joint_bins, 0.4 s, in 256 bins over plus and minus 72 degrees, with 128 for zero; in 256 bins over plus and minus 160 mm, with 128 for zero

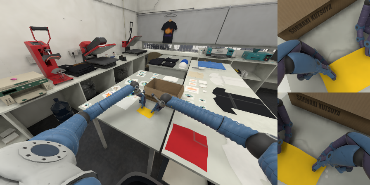R joints 71 12 -86 88 -125 66 -81, 697 247 23, -28 48 -83, 92 -11 -37, 0, tips 17 30 145, 16 51 141, 7 35 79, -8 33 64. L joints 37 47 -31 95 65 -85 29, 708 360 24, -39 -27 -88, -92 11 37, 5, tips 17 -26 144, 15 -59 142, 6 -33 78, -9 -31 70. Torso joints 420. Camera 80 49 648, 73 41 -55, 49 -87 0

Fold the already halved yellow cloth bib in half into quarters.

128 128 128 128 128 128 128 40 128 126 127 128 131 128 128 128 129 128 128 129 128 128 128 128 128 128 128 39 128 128 128 128 128 128 129 127 129 128 128 129 128
